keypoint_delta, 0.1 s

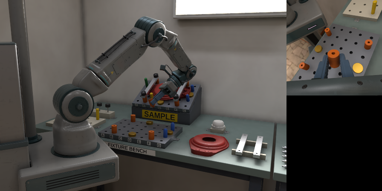R 43 311 1272, -73 63 -25, -15 20 97, 23. Base. Camera 455, 0 22 98, 100 0 0

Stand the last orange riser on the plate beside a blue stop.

R540518475471481546482472502 B500500500
